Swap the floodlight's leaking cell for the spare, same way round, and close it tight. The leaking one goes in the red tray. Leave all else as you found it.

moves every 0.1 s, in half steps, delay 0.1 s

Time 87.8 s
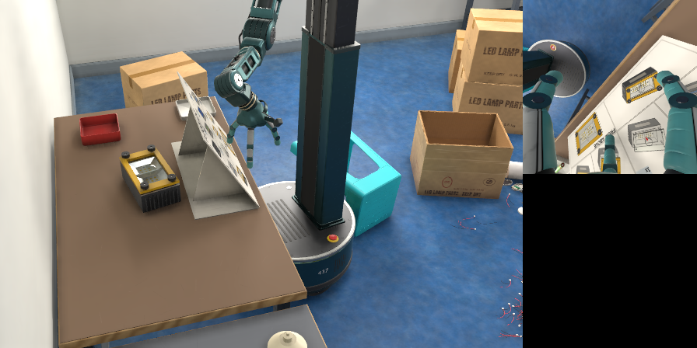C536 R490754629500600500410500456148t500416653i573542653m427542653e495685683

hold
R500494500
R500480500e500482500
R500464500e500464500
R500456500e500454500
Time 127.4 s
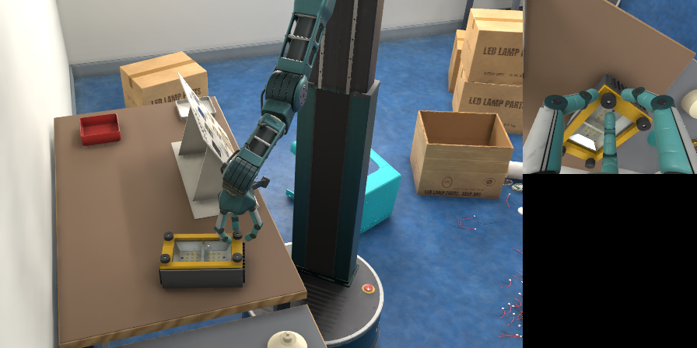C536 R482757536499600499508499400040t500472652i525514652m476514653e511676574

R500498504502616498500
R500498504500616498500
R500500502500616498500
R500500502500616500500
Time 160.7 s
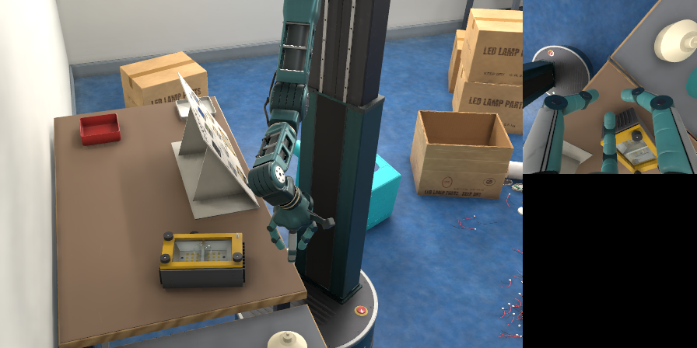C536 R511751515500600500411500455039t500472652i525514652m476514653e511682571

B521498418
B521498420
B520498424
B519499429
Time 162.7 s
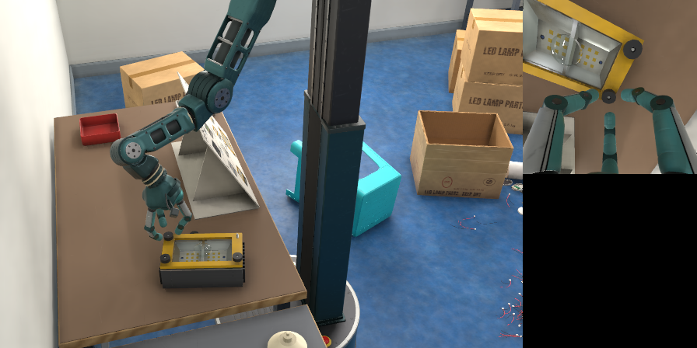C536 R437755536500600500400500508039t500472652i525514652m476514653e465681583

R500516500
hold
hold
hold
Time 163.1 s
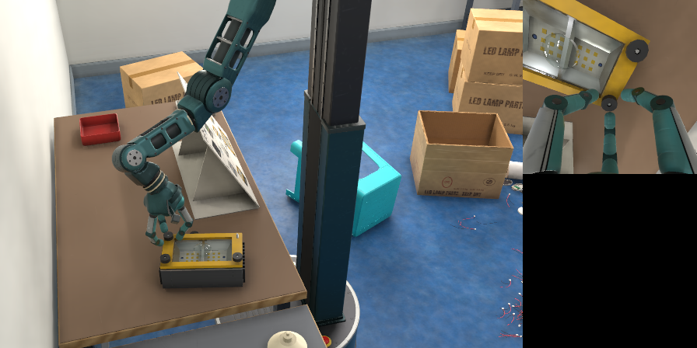C536 R438758536500600500400500508039t500472652i525514652m476514653e464681582

Rt500503500i498499500m502499500
Rt500505500i496498500m504497500
Rt500505500i496498500
Rt500505500i496498500m505497500
Rt500505500i496498500m505497500
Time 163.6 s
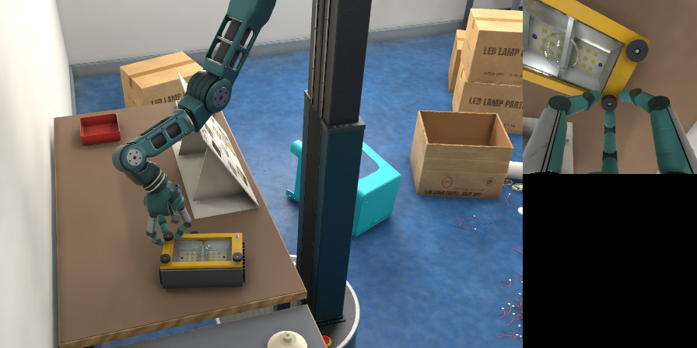C536 R438758536500600500400500508030t500477652i521512652m480512653e464681582

Rt500505500i496498500m505497500
Rt500501500i496498500m500500499
Rt500500499i496498500m500500499
Ri496497500
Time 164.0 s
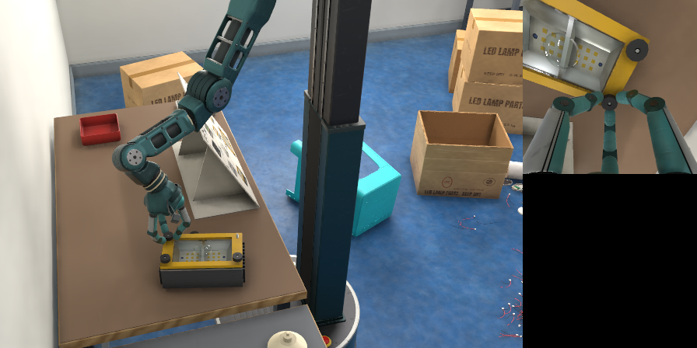C536 R438758536500600500400500508024t500479653i517510653m482510653e464681582

Rt500507497i494497497m507496497
Rt500515494i485491491m517490491
Rt500517493i483490489m518489490
R500498500500496500500t500518491i480488487m520488488
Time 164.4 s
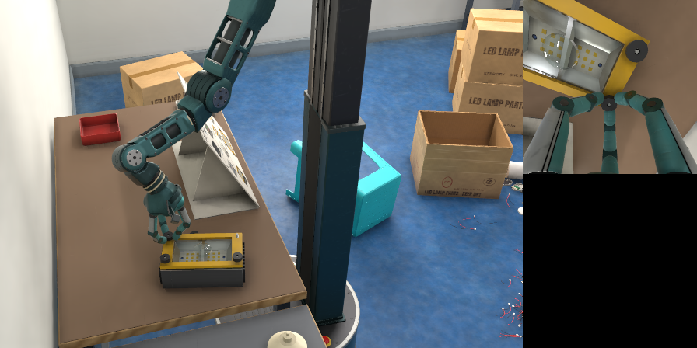C536 R438758536500600500400500508019t500481652i515508652m484509651e464681582

R500498500500480500500t500521489i477486484m523486485
R500498500500460500500t500522488i475485482m525485483
R498498499500430500500
R498496499500404500500
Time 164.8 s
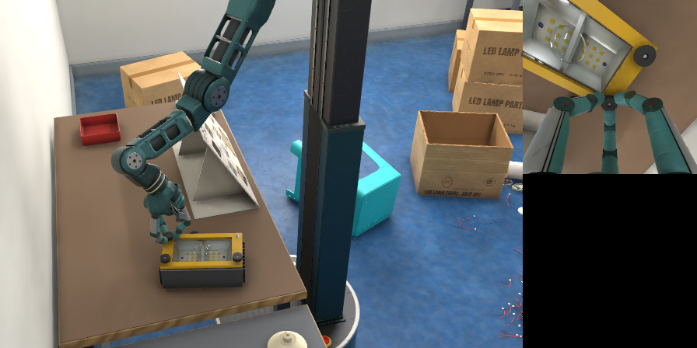C536 R438758536500600500401500488018t500482652i514508652m485509651e463679580

R500496500500392500500t500523487i474484481m526485482
R498496499500390500500t500526485i471482477m529483478
R497496500502390501500t500529483i468481473m532481475
R497496500502390501500t500530481i466480471m533480473
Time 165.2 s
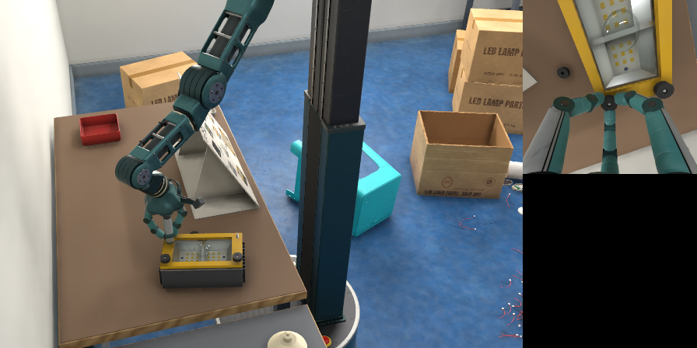C536 R438758536501600499437500422018t500482652i514508651m485508651e462671570

R498496499500390503500i466480471
R498498499499392502500i466480471
R497496500499390502500
R497496500500390500500
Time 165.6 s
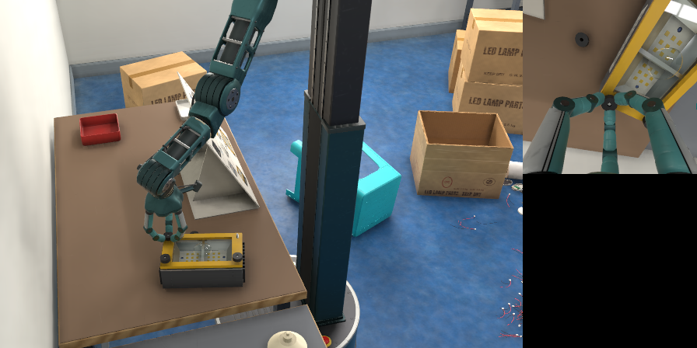C536 R438758536501600499512499401017t500482652i514508651m486508651e471676570

R498498499500390503500
R498498499500390503500
R497496500499390502500t500529482i466479471
R497498500499390502500i466479471
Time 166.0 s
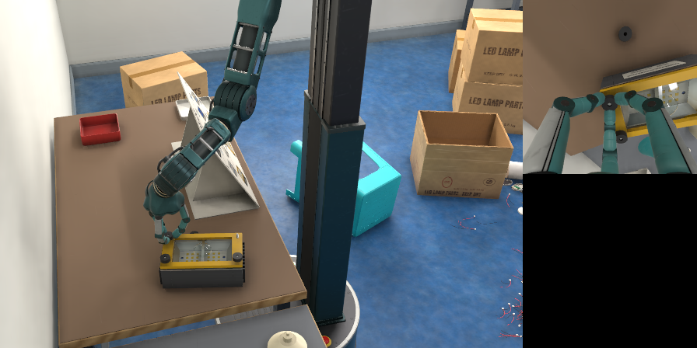C536 R438758536501600500579500439017t500483651i515508651m485508651e481686580

R498498499499392502500i466479471
R498498499497392500500i466479471
R498498499498390499500i466479471
R498498499497394500500i466479471
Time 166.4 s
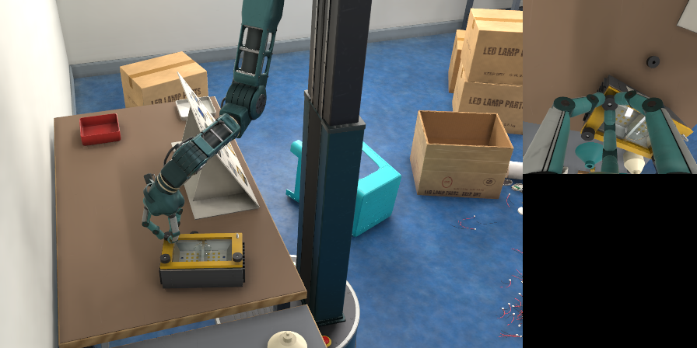C536 R438758536501600500599499513017t500483651i515508651m485508651e487693594

R498498499499408502500i466479471
R498498499499428502500i466479471
R498500499497458500500i466479471
Rt500528483i466479471
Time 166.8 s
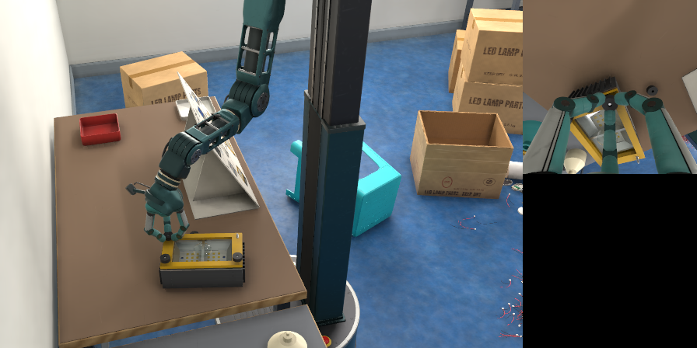C536 R438758536499600501574500567017t500483651i515508651m485509651e489695601

Ri466478471
Ri466479471
Rt500522488i473483480m527484481
R498500499501502498500t500508497i490493495m510494495
R498500499501508498500t500499500i500500501m500500501
R498500499500524497500t500499500i501500500m499500500
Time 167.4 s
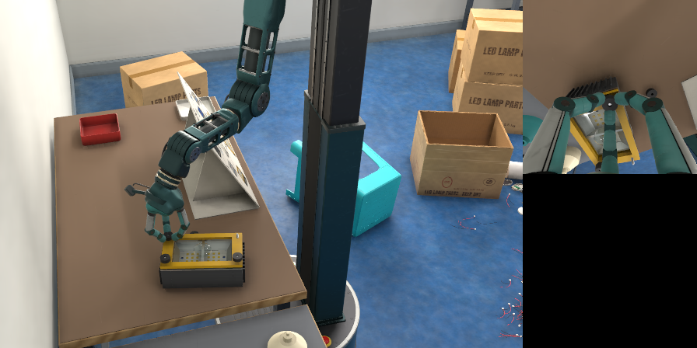C536 R438758536499600500572501569018t500483652i515509652m485509651e489695602

R498500499500542497500t500498499i501501499m499500499
R500500500501570498500t500498500i501501499m500500499
R503498500501594498500t500494500i505503499m497502499
R503498500501608498500t500493501i508505500m494504500
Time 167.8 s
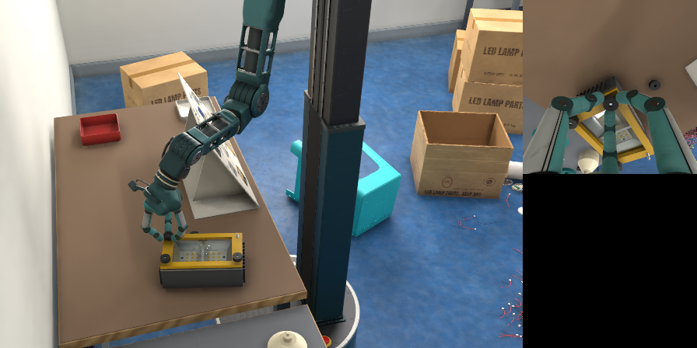C536 R437757536500600500589500546024t500480651i517510652m481511652e488695599

R501500498500612500500t500494500
R500502500502612501500t500496501i503502501
R500502503503612500500
R502500501501612498500
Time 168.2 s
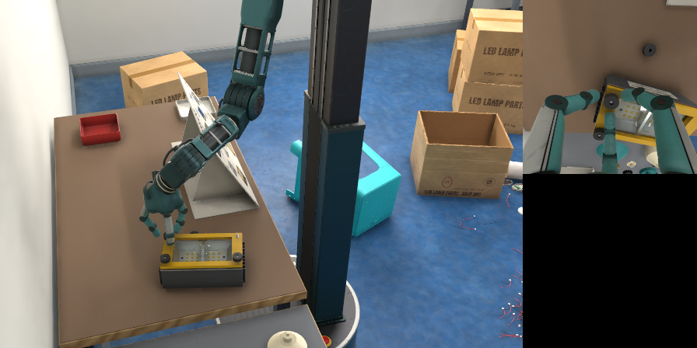C536 R437757535500600499595500469039t500473652i525514652m476514652e485691589

R502500501501612498500
R502500501503612497500
R500500503503610497500
R499498502501610498500
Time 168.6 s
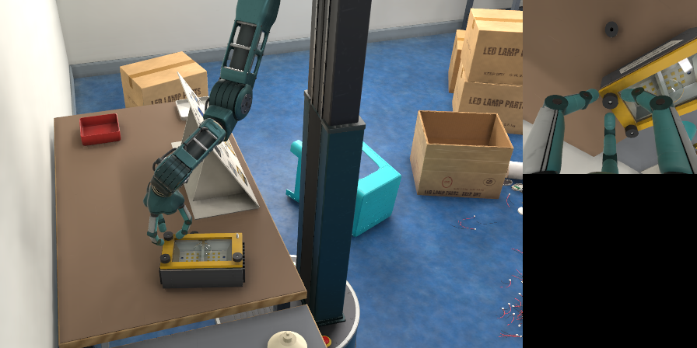C536 R438757535499600499544500410040t500472653i524514653m475514652e477682576

R499498502501612498500
R500498500501612498500
R500500503498610499500
R499500502498610499500
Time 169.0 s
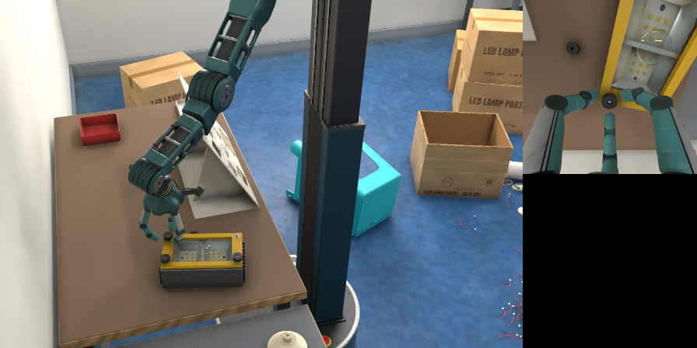C536 R438757535500600500466500406040t500472653i524514653m475514652e466672568

R500500503498610499500
R500498500500612500500
R500502503500612500500
R499502502498612499500
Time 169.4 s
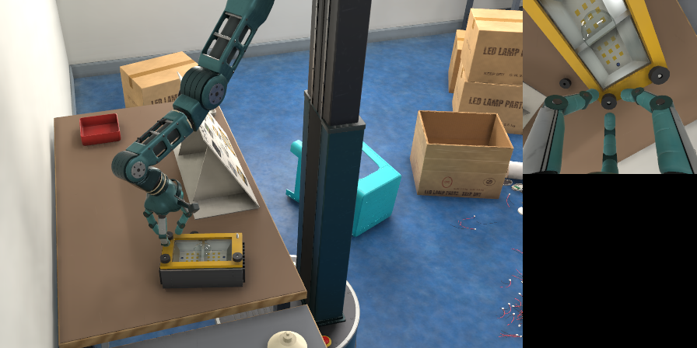C536 R438757535499600500409500459040t500472653i524514653m475514652e462675574

R500502503498608499500
R502502501498594499500
R502504501500574500500
R500504500499546502500
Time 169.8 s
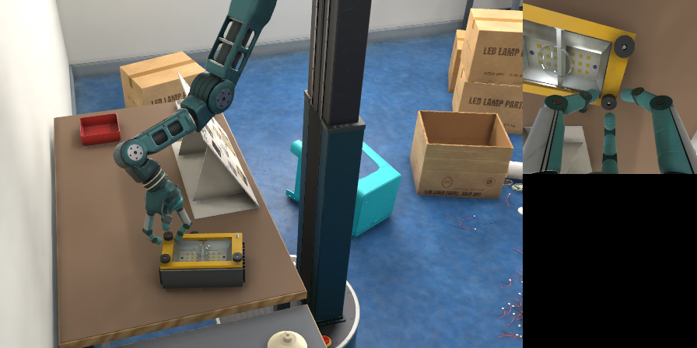C536 R438757536500600500406500533040t500472653i524514653m475514652e467684586

hold
R500502500
hold
Rt500503500i498499500m501499501
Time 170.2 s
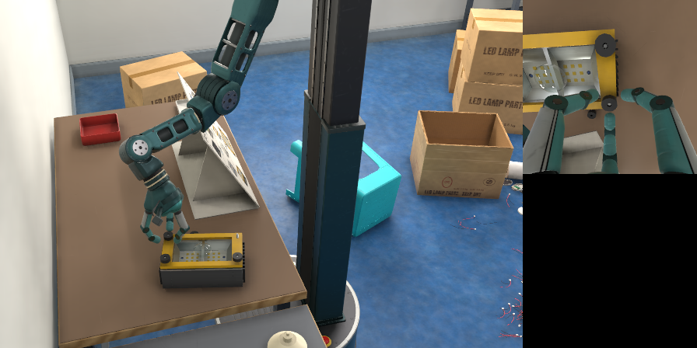C536 R438758536500600500414500552040t500472653i524514653m475514652e470686589

Rt500506500i495497500m504498501
Rt500506500m504498500
Rt500506500i495497500m506497500
Rt500506500i495497500m505497500
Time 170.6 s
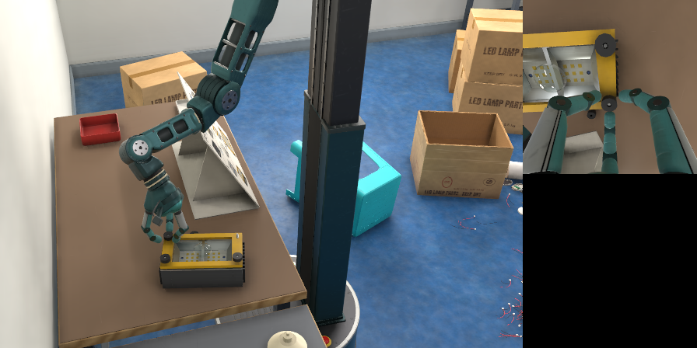C536 R438758536500600500414500551032t500477653i521512653m478513653e470686589

Rt500506500i495497500m505497500
Rt500501499i495497499m506497499
Ri495497499m501499499
Rt500509496i492495495m509495495
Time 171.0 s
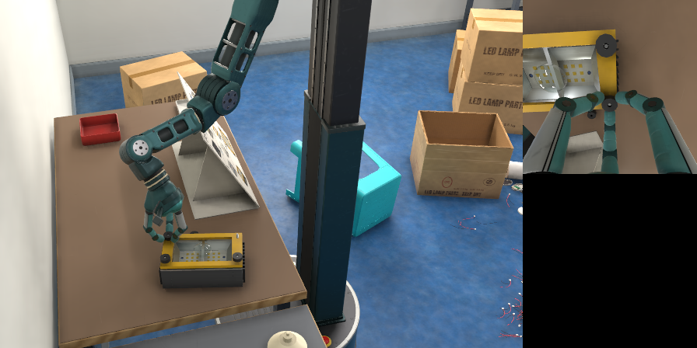C536 R438758536500600500414500551022t500480653i516509653m483510653e470686589

Rt500517493i483490490m518490490
R500500500500498500500t500518492i482489489m519489489
R499498502500482500500t500516493i484490491m517490491
R499498502500462500500i483490490m518489490
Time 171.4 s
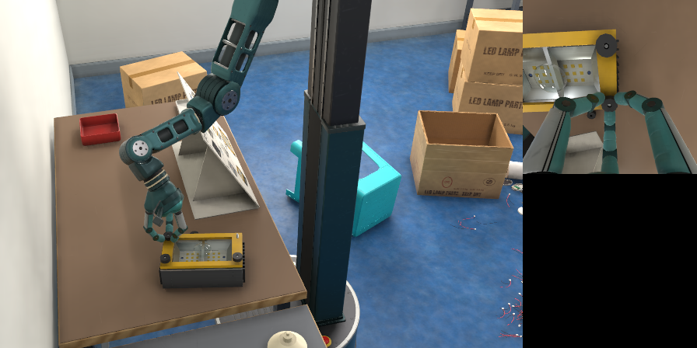C536 R438758535500600500413500550019t500482652i515508652m484509652e470686589

R497498500500432500500t500517492i482489489m519489489
R497498500500406500500t500519491i479488487m521488488
R497498500500390500500t500521489i477486485m523486486
R497496500502388501500m523486485
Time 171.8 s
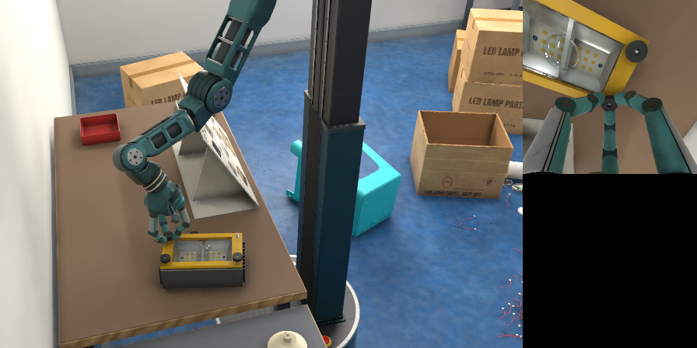C536 R438758536500600499400500498018t500482653i515508652m484509652e465681582

R497496500502388501500
R497498500502388501500
R497498500502386501500
R497498500502386501500
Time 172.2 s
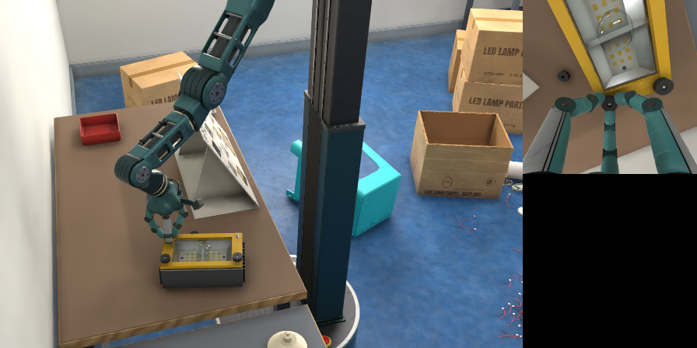C536 R438758536500600499432500427018t500482653i515508652m485509652e462672571

R497498500502388501500
R496498499502390501500
R496498499499390502500
R497498500499388502500
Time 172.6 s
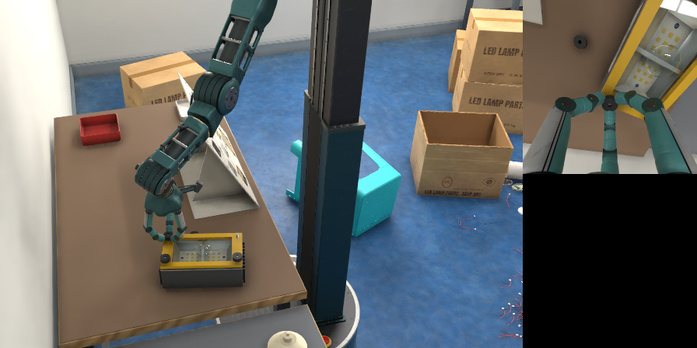C536 R438758536501600500506500400018t500483653i515509652m485509652e470676570

R498498499499388502500i477485484m522486485
R497498497500388503500
R498498499499388502500
R498498499499388502500i477485484m522486485
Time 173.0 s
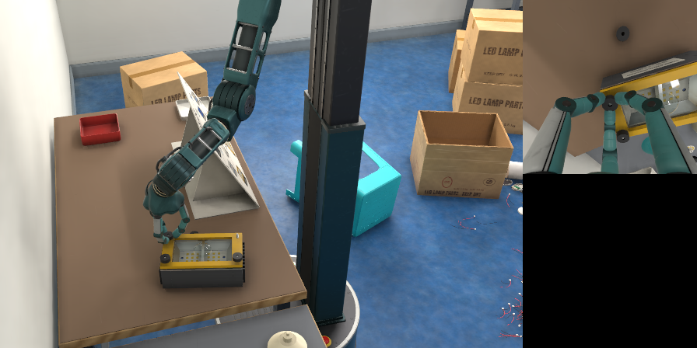C536 R438758536501600500577500436018t500483652i515509652m485509652e480686580

R498498499499390502500i477485484m522486485
R498498499499390502500i477485484m522486486
R500498500497388500500i477485484m523486486
R500500500497390500500i477485484
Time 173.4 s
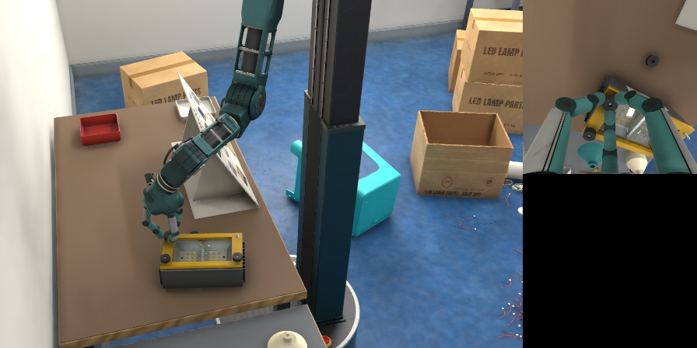C536 R438758536500600501599499511018t500483652i515509652m484509652e487693593

R500500500499404502500i477485484m523486485
R500500500499424502500i477485484m523486485
R500500500500456500500i477485484m523486485
R500500500500484500500i477485484m523486485
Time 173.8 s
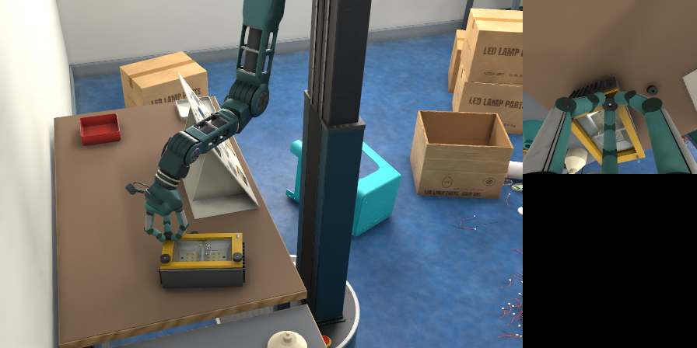C536 R438758536500600500574500567018t500483652i515508652m484509652e489695601

Ri477485484m523486485
R500500500i477485484m523486485
Rt500516492i481488488m519488488
Rt500506497i492495496m508495496
R500500500500504500500t500499500i501500500m499500500
R500500500500520500500t500499500
